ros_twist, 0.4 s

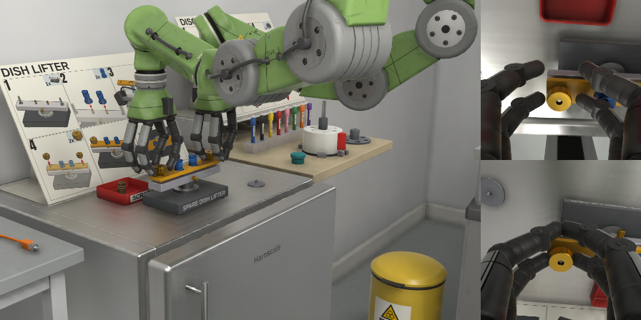R 490 -115 90, 0 0 -100, -4 100 0, 0, tips 18 -4 146, 18 7 146, -18 18 146, -18 -18 146. L 540 26 91, 0 0 -100, -7 -100 0, 32, tips 19 24 146, 18 -24 147, -18 -24 147, -18 24 147. Base. Camera -214 927 422, 51 -82 -27, -85 -53 1

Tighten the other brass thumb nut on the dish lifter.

right_twist: {linear: {x: 0.000, y: 0.000, z: 0.000}, angular: {x: 0.00, y: 0.00, z: 0.00}}
right_gripper: {position: 0.000}
right_thumb: {thumb_x: 0.000, thumb_y: 0.000, thumb_z: 0.000}
right_index: {index_x: 0.000, index_y: 0.000, index_z: 0.000}
right_middle: {middle_x: 0.000, middle_y: 0.000, middle_z: 0.000}
right_ring: {ring_x: 0.000, ring_y: 0.000, ring_z: 0.000}
left_twist: {linear: {x: -0.016, y: 0.034, z: 0.002}, angular: {x: 0.01, y: -0.01, z: 2.08}}
left_gripper: {position: 0.032}
left_thumb: {thumb_x: 0.000, thumb_y: 0.000, thumb_z: 0.000}
left_index: {index_x: 0.000, index_y: 0.000, index_z: 0.000}
left_middle: {middle_x: 0.000, middle_y: 0.000, middle_z: 0.000}
left_ring: {ring_x: 0.000, ring_y: 0.000, ring_z: 0.000}
cmd_vel: {linear: {x: 0.000, y: 0.000}, angular: {z: 0.000}}
